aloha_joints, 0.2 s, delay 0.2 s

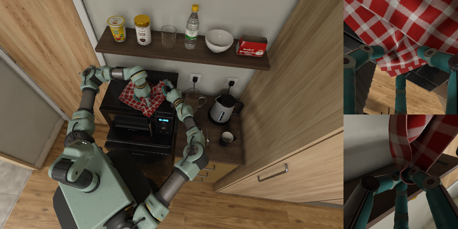R joints 99 -6 -118 64 -97 -33 168, 589 302 392, 17 98 3, -81 12 57, 0, tips 0 -3 146, 8 4 149, -5 4 148. L joints 96 59 -74 113 -133 134 28, 446 319 315, 8 2 -100, 92 39 8, 56, tips 0 36 147, 31 -18 147, -31 -18 147. Torso joints 489. Camera 174 -247 1173, 34 39 -86, 79 -62 3
[1.673, 1.030, -1.300, 1.978, -2.329, 2.340, 0.490, 0.40, 0.000, 0.036, 0.147, 0.031, -0.018, 0.147, -0.031, -0.018, 0.147, 1.731, -0.098, -2.061, 1.117, -1.695, -0.574, 2.929, 0.00, 0.000, -0.003, 0.146, 0.008, 0.004, 0.149, -0.005, 0.004, 0.148, 0.489]

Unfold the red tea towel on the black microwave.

[1.632, 1.003, -1.317, 1.907, -2.310, 2.335, 0.492, 0.38, 0.000, 0.036, 0.146, 0.031, -0.018, 0.147, -0.031, -0.018, 0.147, 1.710, -0.131, -2.045, 1.080, -1.674, -0.541, 2.884, 0.39, 0.000, 0.027, 0.122, -0.034, -0.020, 0.105, 0.034, -0.020, 0.105, 0.489]
